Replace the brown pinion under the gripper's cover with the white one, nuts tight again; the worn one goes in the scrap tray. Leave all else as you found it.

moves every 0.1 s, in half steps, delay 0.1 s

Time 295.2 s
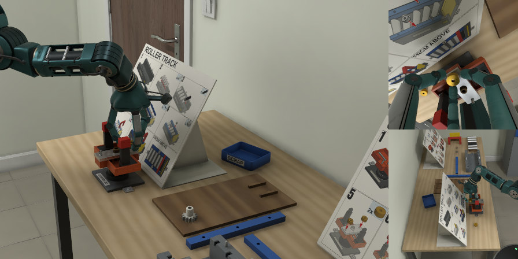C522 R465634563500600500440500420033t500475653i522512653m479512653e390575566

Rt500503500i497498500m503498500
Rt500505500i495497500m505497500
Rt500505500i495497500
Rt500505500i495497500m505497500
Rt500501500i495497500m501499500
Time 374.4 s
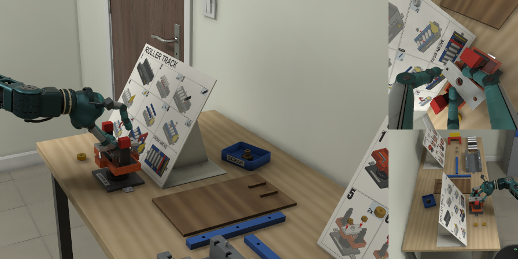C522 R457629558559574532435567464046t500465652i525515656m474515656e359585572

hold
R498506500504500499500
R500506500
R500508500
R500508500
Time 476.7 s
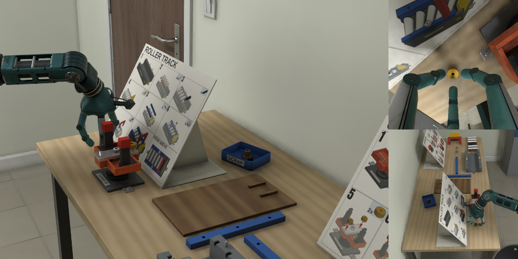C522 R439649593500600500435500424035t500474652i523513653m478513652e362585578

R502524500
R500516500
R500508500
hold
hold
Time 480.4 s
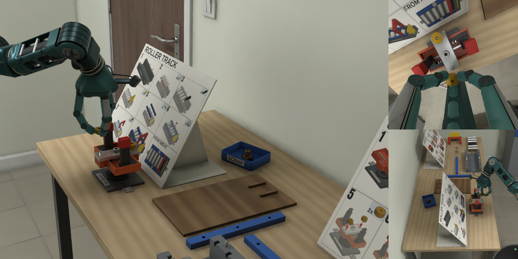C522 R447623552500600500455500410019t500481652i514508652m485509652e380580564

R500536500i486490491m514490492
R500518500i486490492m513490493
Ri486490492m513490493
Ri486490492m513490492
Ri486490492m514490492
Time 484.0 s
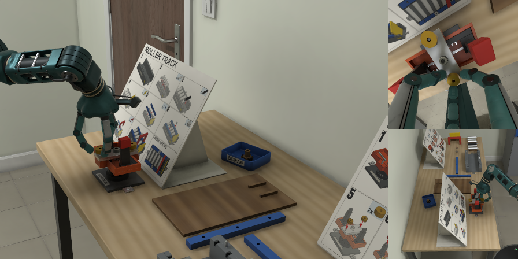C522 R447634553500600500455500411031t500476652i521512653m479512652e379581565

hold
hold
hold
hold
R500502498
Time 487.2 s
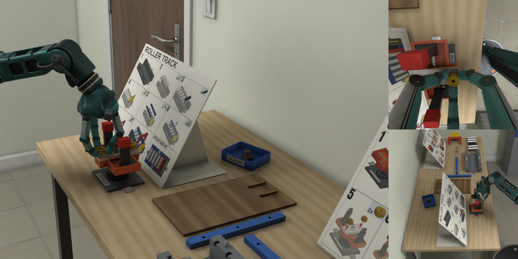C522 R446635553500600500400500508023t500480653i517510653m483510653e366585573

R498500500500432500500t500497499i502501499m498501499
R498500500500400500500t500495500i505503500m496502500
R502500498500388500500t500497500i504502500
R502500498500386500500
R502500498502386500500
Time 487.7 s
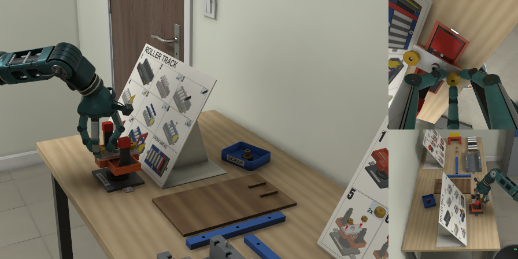C522 R446635553500600499418499442032t500475652i521512652m479512652e370583570

R500498500502412500500
R500498500502454500500
hold
hold
hold
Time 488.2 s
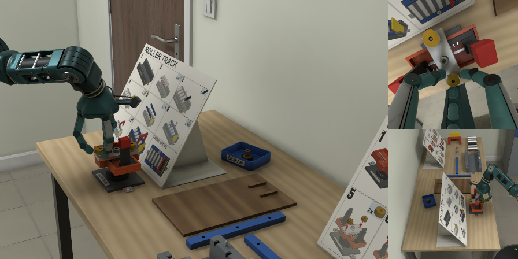C522 R446635553500600500457500410033t500476652i521512652m478512652e379580565

hold
Rt500505500i496498500m504498500
hold
Rt500505500i496498500m504498500
Rt500505500i496498500m504498500
Rt500500501i496498500m504498500
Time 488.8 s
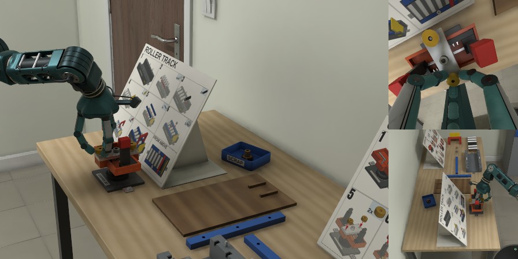C522 R446635553500600500456500410025t500480652i518510652m482510652e379580565

R500500500t500499500i499500500m502499500
R500502500500522500500t500506497i494496497m506497497
R500502500500566500500t500512494i488493493m512493493
R500500500498600500500t500513494i486492492m514492492
R500500502498614500500t500510496i489493495m511493494
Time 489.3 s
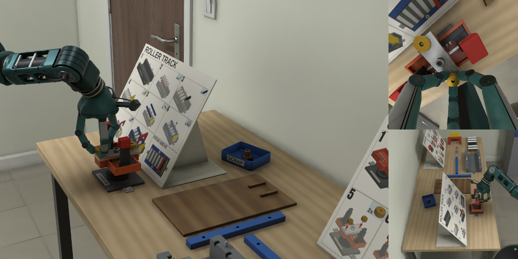C522 R446635553500600500432500427020t500482652i516509652m484509652e376582566

R500500502500614500500t500512495i488493494m513492493
R500500500500614500500t500513494i486492492m514491492
R500498500500590498500i485491492m515491492
R502498500498546498500i486491492
R502498500498514498500t500511495i488493494m513492493
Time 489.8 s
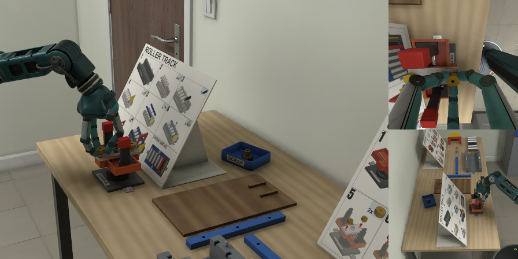C522 R446635553500600500400500507019t500482652i515509652m484509652e366584573

Rt500509496i491494495m510493495
Rt500511495i489493494m512492493
Rt500505498i494496497m506496497
R502500500500498502500t500501500i499500500m501500500
R500500500t500499500i501500500m499500500
R500500500500496500500t500498500i501501500m499501500
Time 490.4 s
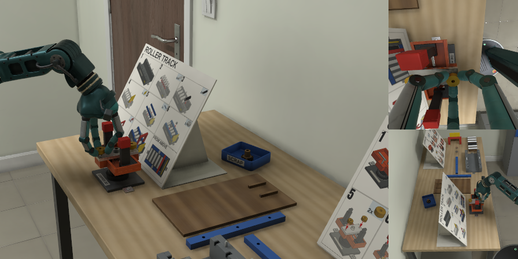C522 R446635553500600500400500509021t500481652i516509652m483510652e366585573

R500500500500474500500t500498499i501501499m499501499
R500500500500432502500t500497499i502501499m498501499
R500500500502400502500t500497500i503502500m497502500
R500500500502388500500m498501500
R500500500502388500500t500498500m498501500
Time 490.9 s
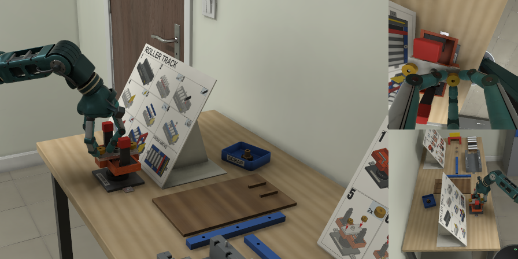C522 R446635553499600499405499469028t500478652i519511652m481511652e369584571

R500500500502386500500t500499500
R502500500502410500500t500499500
R502500500502454500500
R500500500500486500500
hold
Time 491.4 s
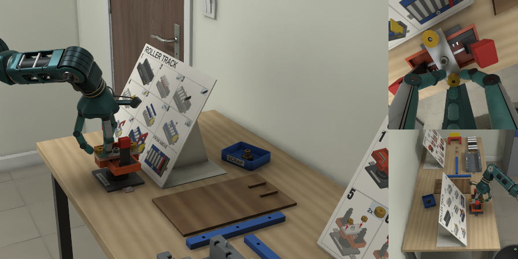C522 R447635553500600500456500410031t500476652i520512652m479512652e379580565

hold
hold
Rt500504500i496498500m503498500
hold
Rt500504500i496498500
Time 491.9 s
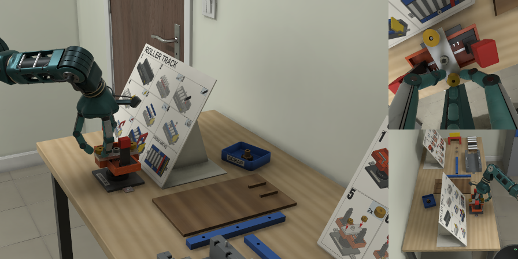C522 R446635553500600500457500410030t500477652i520511652m479512652e379580565

Rt500504500i496498500m503498500
Rt500504500i496498500m503498500
Rt500499500i500500499
R498500500500524500500t500502499i496498498m503499499
R498500498500568500500t500508497i490494495m508495496
R498500500500602500500t500511495i488493494m511494494
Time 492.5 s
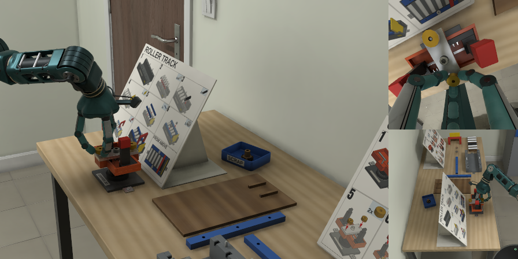C522 R446635553500600500456500410023t500480653i517510653m483510652e378581565

R498500500500614500500t500511495i487492494m512493494
R498500502500614500500t500512495i486492493m513492493
R498500502498614500500t500513494i485491491m515491492
R500498502498592498500
R500498502498550498500
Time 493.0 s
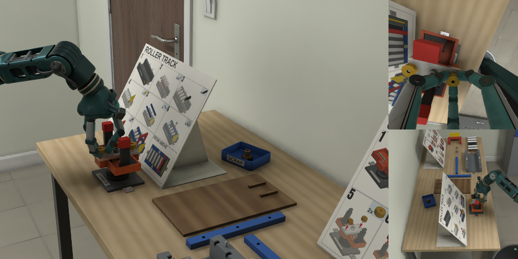C522 R446635553499600500401499487019t500482652i515508652m484509652e368584572

Ri485491492
hold
hold
R500498502500498500500t500506497i492495496m508495496
Rt500499500i499500500m501500500
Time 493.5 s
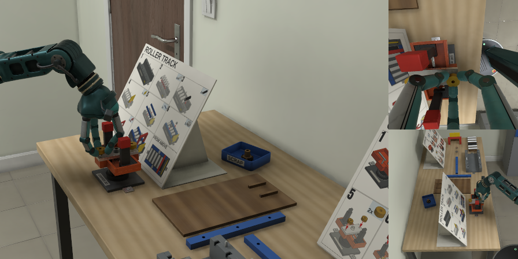C522 R446635553500600500400500509019t500482652i515509652m484509652e366585573

R498500502500498500500i501500500m499500500
R498500500500490500500t500499500i501501500m499501500
R498500500500454500500t500499499i501501499m498501499
R500500500500416500500t500498500i502501500m498501500
R500500500500392500500t500497500i502501500m497501500
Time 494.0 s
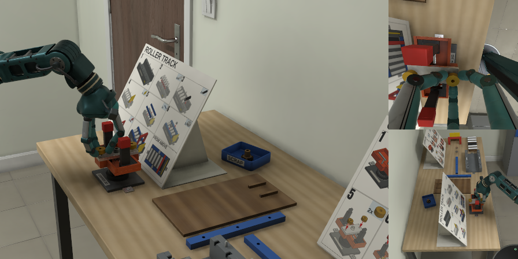C522 R446635553500600500401500488025t500479652i517510652m482511652e366584573

R500500498502386500500t500498500i502501500m499501500
R502500498502386500500
R502498498502394500500i501501500
R502498500502432500500i502501500m499500500
Rt500499500
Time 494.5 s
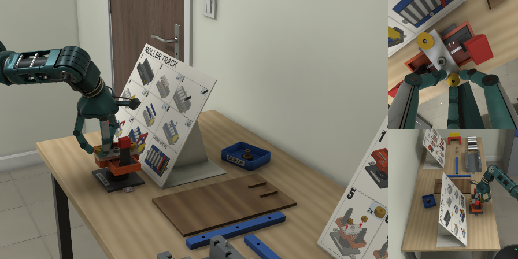C522 R446635553500600500452500412029t500477652i519511652m480511652e377581566

R498500500500496500500m499501501
hold
hold
Rt500502500i498499500m502499500
Rt500504500i496498500m505497500
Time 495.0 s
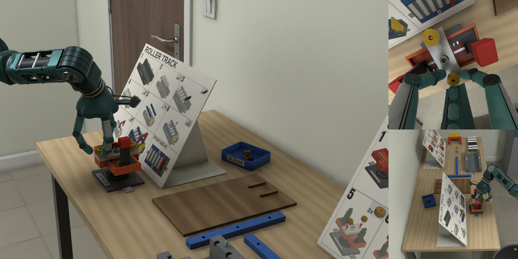C522 R446635553500600500457500410032t500476652i521512652m479512653e379580565

hold
Rt500504500i496498500m505497500
Rt500504500i496498500m502499500
Rt500504500i498499500m500500499
Rt500503498i494497497m507496496
Rt500507496i489494494m512493494
R500500500500508500500t500508496i488493494m513492494
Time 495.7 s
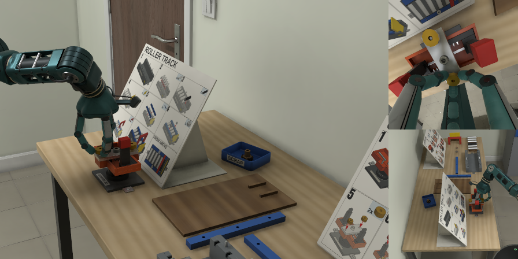C522 R446635553500600500456500410022t500481653i516510653m483510652e379580565

R500500500500544500500i489494494
R500500500500586502500
R500500502498610500500
R500500502498614500500t500509496i489494494m513492494
R500500500498614498500t500511495i487493493m514491492
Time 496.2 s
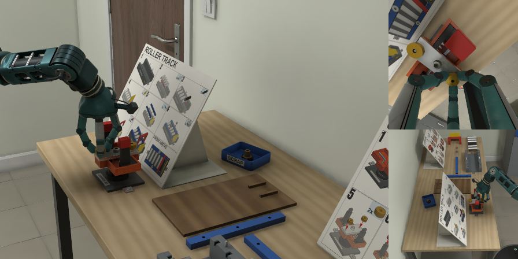C522 R446635553499600500419499442020t500481652i515509652m484509652e372583569

R500500500500606498500t500512494i485492492m516491491
R502498500500570498500
hold
Rt500510496i488493494m513492493
Rt500511495i486492492m515491492
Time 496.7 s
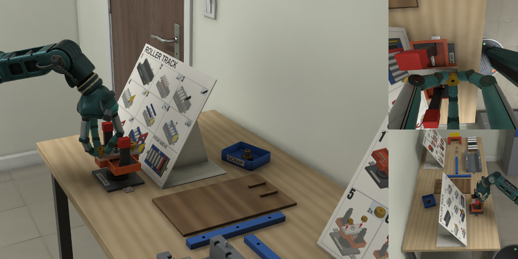C522 R446635553500600501400500509019t500481652i515509652m485509652e366585573

Rt500509496i489494494m512493494
Rt500503499i496498498m504497498
Rt500499500i501500500m499500500
R500500500500498500500t500499500
R500500500500490500500t500498500i501501500m499501500
R500502500500454502500t500498500i502501500m499501500
R500502500500414502500t500497499i503502499m497501499
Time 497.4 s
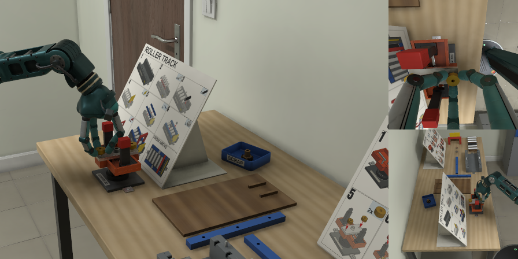C522 R446635553500600500400500504024t500479652i517510652m483510653e366585573

R500500498500390500500t500499499
R500500498502386500500t500499500i502501500m497502500
R502498498502386500500t500499501
R502498500502394500500i501501501
R500498502502432498500t500499501
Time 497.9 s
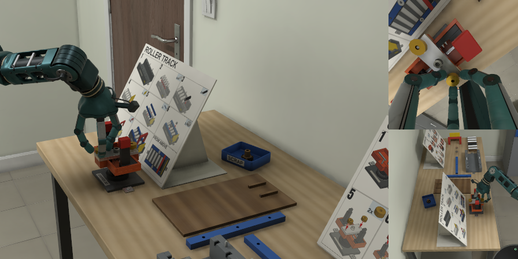C522 R446635553500600499439499421031t500476652i520512652m479512652e374582567

R500500500502472500500
hold
hold
hold
hold
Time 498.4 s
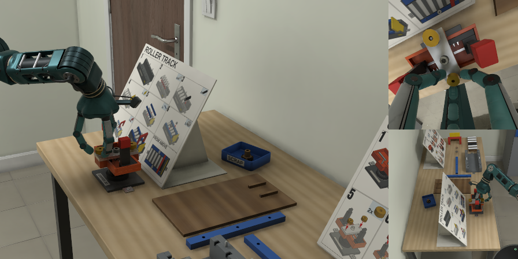C522 R446635553500600500457500410032t500476653i521512652m479512652e379580565

Rt500506500i496498500m504498500
hold
Rt500506500i496498500m504497500
Rt500501500i496498500m504497500
R498500500t500500499i496498500m505497500
Rt500503499i499499500m501499500
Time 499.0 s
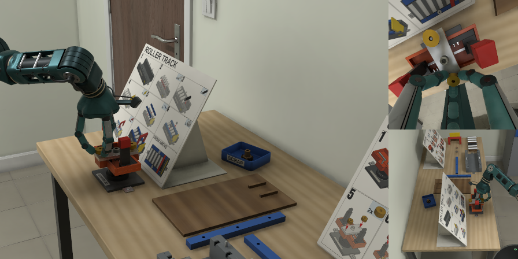C522 R446635553500600500457500410023t500480653i517510653m483510653e379580565

Rt500509497i494496496m507496496
Rt500514495i488493493m512493493
Rt500516493i484490490m516490490
hold
R498500498498524500500t500514493
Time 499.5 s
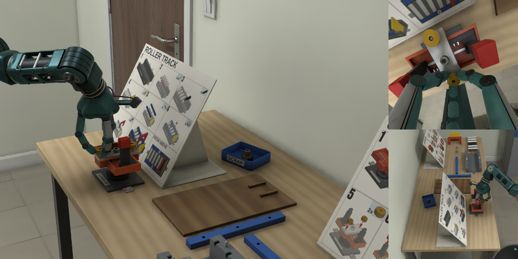C522 R446635553500600500457500410019t500482653i516509652m484509652e379580565

R498500498498568500500
R498500500498602500500
R498500500500614500500
R498500500500616500500
R498500500498616500500
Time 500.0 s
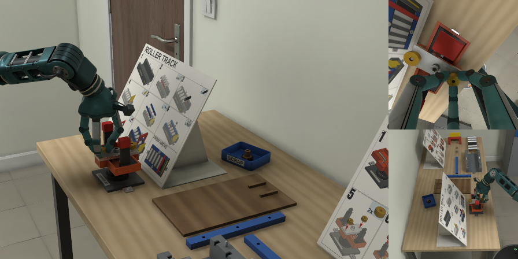C522 R446635553499600500409499459019t500482653i515509652m484509652e371583570

R498498500498592498500
R498498500498548498500
hold
hold
hold
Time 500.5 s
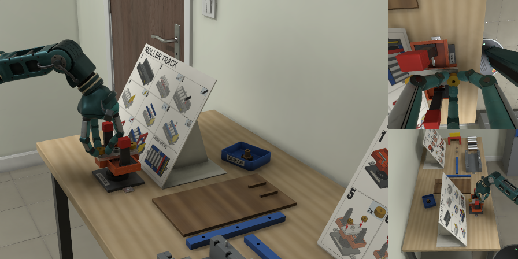C522 R447635553500600500400500509019t500482652i515509652m484509652e366585573

Rt500507497i492495496m508495496
R498500500500498500500t500499500i499500500m501500500
Ri501500500m499500500
R498500500500490500500t500499500i501501500m499501500
R498500500500454500500t500499500i502501500m499501500
R498500500500414500500t500498500i502501500m498501500
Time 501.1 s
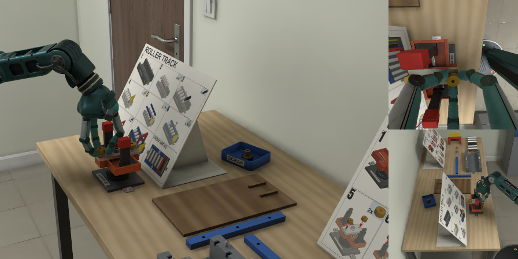C522 R446635553500600500400500503024t500480653i517510652m482510653e366584573

R500500500500392500500t500496499i504502500m496502500
R502500500500388500500t500496499m497502500
R504498499502388500500
R502498498502394500500t500499500
R502498500502430500500
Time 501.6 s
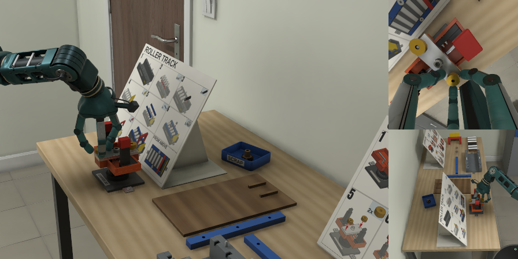C522 R446635553500600499438499421033t500475652i521512652m479512653e374582568

Rt500501500
hold
hold
R500500500500500500500t500502500i498499500m503498499
Rt500504500i496498500m505497499
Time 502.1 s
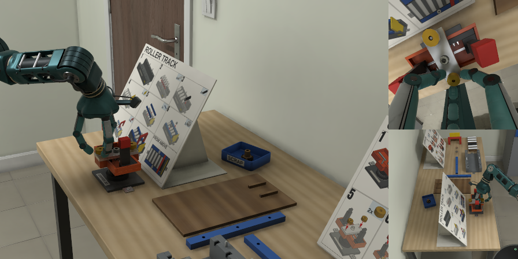C522 R446635553500600500456500410032t500476652i521512652m479512653e379580565

Rt500504500m504497500
Rt500504500i496498500m504498500
Rt500504500i496498500m499500500
Rt500504500i501500500
R500500500500508500500t500502499i497498498m504498498
R498500500500546500500t500505497i492495496m509495496
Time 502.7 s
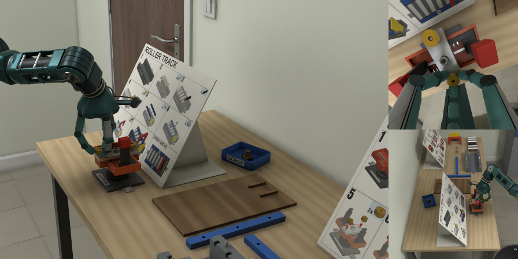C522 R446635553500600500457500410023t500481653i517510653m482511652e379580565

R498500498498586500500
R498500500498610500500t500506497i491495496m509495496
R498500500498614500500t500508497i491495496m510494496
R500500502500614498500t500510496i489494495m512493495
R500500500500606498500t500511495i488493494m513493494
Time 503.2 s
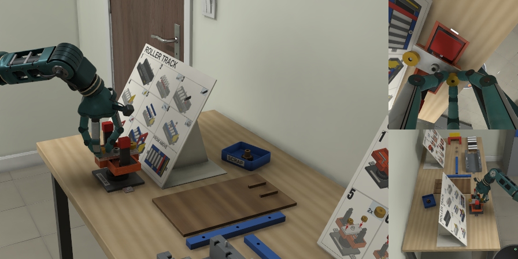C522 R446635553499600500409499459020t500481652i515509652m484509652e370584570

R500498500498570498500t500512494i486492492m514492492
Ri486491492m515491492
Ri486491492
R502498500500500500500i486491492
hold
hold
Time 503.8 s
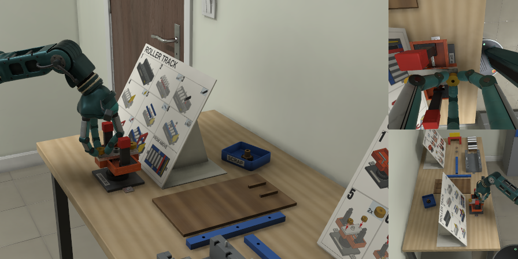C522 R446635553500600500400500509019t500482652i515509652m484509652e366585573

R500500500t500509496i489493494m511493494
R500500500500498500500t500503498i496498498m504498498
Rt500499500i501500500m499500500
R500500500500490500500t500499500i501501500
R500500500500454500500t500498500i501501500m499501500
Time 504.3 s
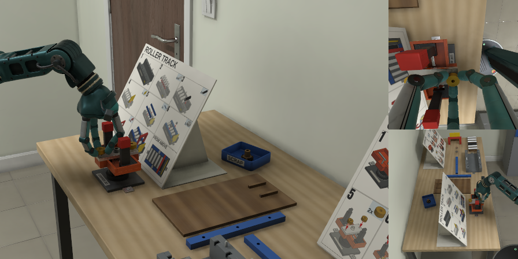C522 R446635553500600500400500508023t500480652i517510652m483510652e366585573

R500500500500414500500t500498500i502501500m498501500
R500500500500392500500t500497500i502501500m497502500
R500500500502388500500
R502500498502388500500i502501500m498501500
R502500498502394500500t500499500i502501500
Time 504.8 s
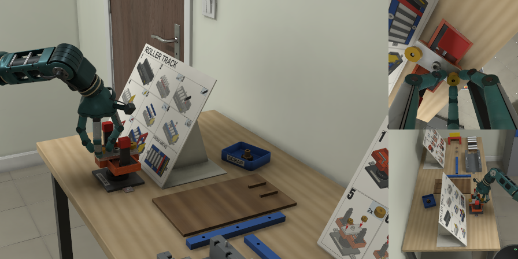C522 R446635553500600500424500435029t500477652i519511652m480511652e371583569

R500498500500430500500
hold
R498500500t500499500m499500500
hold
Rt500502500i498499500m502499500
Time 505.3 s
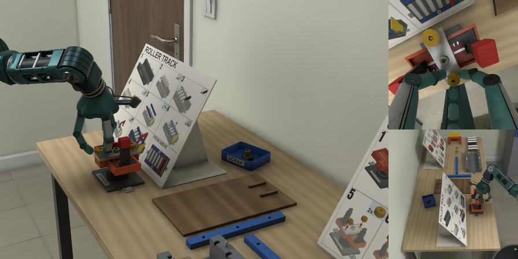C522 R446635553500600500457500410032t500476652i521512652m479512652e379581565

Rt500504500i496498500m504498500
hold
Rt500504500i496498500m504498500
Rt500504500i496498500m504498500
Rt500499500i496498500m504498500
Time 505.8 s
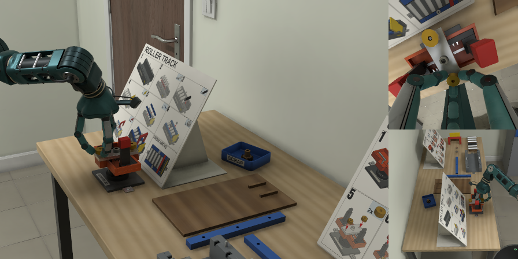C522 R446635553500600500456500410023t500480652i517510652m483510652e379581565

Rt500502499i496498498m504498498
Rt500508497i490494495m509495495
Rt500513494i485491491m515492491
Rt500513494i484491491m515491491
R500500500500506500500
R500500500500544500500
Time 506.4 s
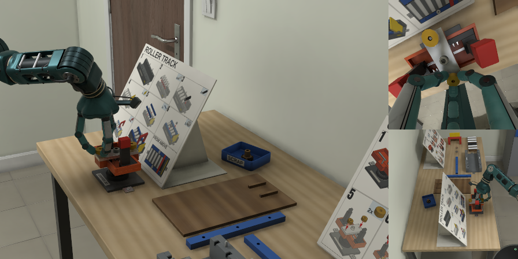C522 R446635553500600500456500410020t500481652i515509652m485509652e379581565

R498498500500586500500
R498498500500610500500
R498500500500614500500
R498500500498616500500
R498498500498608498500
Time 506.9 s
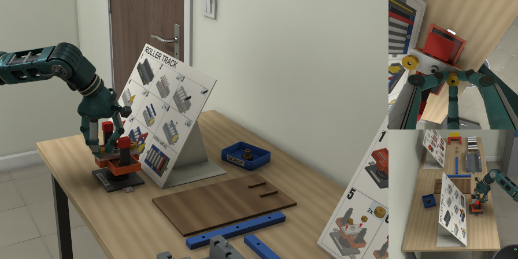C522 R446635553499600500405499468019t500481652i515509652m485509652e370584570

R500498500498570498500
hold
hold
hold
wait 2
R498498500
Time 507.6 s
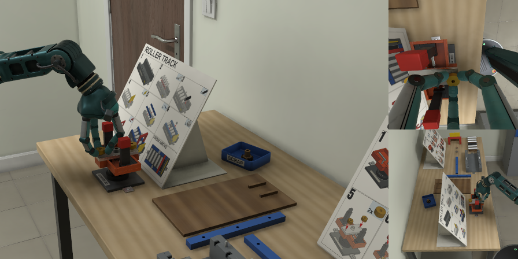C522 R446635553500600500400500509019t500481652i515509652m485509652e366585573

R498498500500502500500
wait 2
R498498500500498500500t500509496i489493494m511493494
Rt500503499i496498498m504498498
R498498500500498500500t500499500i501500500m499500500
R498498500500490500500t500499500i501501500
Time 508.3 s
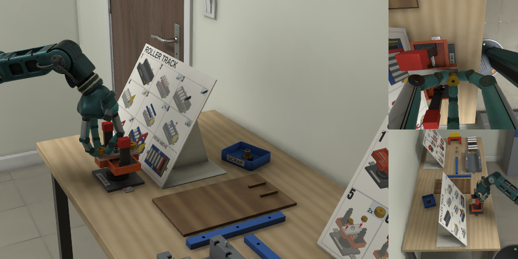C522 R446635553500600500400500509020t500481652i515509652m484509652e366585573

R498500500500454500500t500498500i501501500m499501500
R498500500500414502500i502501500m498501500
R500500500500392500500t500497500i503501500m497502500
R502498500502388500500t500498499
R502498498502388500500i502501500
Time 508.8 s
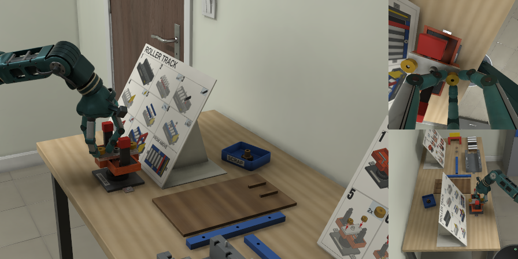C522 R446635553499600499405499469026t500478652i518510652m482510652e369584571

R502498498502394500500i502501500m499501500
R502500500502430500500t500500501
hold
R500500500500496500500t500500501
hold
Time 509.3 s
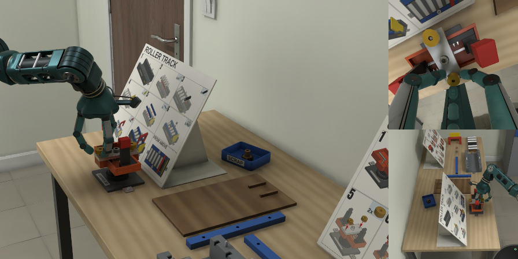C522 R446635553500600500457500410031t500476652i521512652m479512652e379580565

Rm499500500
hold
hold
hold
R500502500
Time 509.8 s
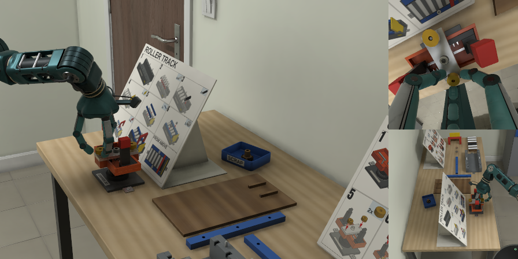C522 R446635553500600500456500410032t500476653i521512652m479512652e379580565

hold
hold
hold
Rt500506500i496498500m504498500
hold
Rt500506500i496498500m504498500
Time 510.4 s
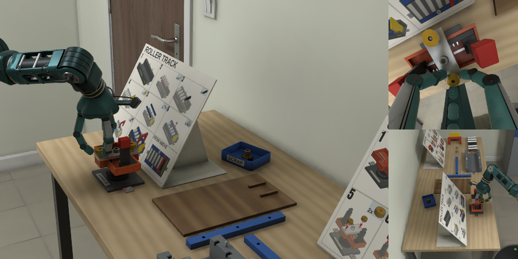C522 R446635553500600500456500410027t500479653i519511652m480511652e379580565

Rt500506500i496498500m504497500
Rt500500499i496497500m504497500
Rt500504498i496498498m504498498
Rt500509495i490494494m510494494
Rt500515494i485491491m515491491
R500500500500524500500t500515493i484491491m515491491
R500498500500568500500
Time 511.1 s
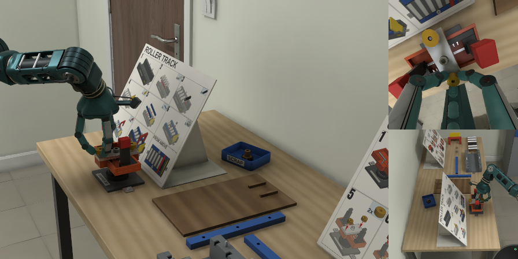C522 R446635553500600500456500410020t500482652i516509652m484509652e379580565

R498498500500600500500i485491492
R498498500500612500500
R498500500498614500500
R498500500498614500500
R500498500498590498500
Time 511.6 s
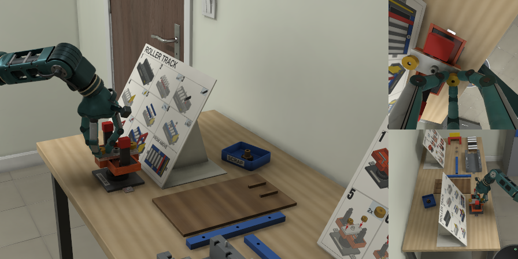C522 R446635553499600500405499469019t500482653i515509652m484509652e369584571

R500498500498548498500
hold
hold
hold
hold
